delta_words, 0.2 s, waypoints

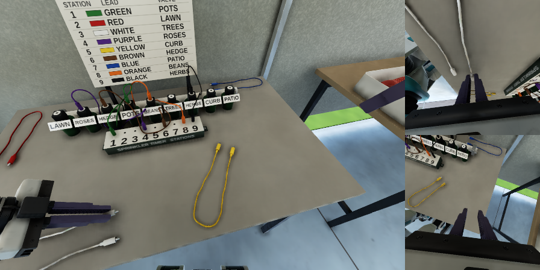R 368 223 278, -15 94 31, 90 0 43, 32. L -250 449 117, 63 75 21, -31 -1 95, 11. Base. Head 0 50. Camera 491, 0 76 65, 100 0 0

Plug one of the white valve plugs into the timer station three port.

R right 0 L right 2 up 32 away 14 tipnear 2 cw 9 tipleft 8 close 11 B500500500 E501500
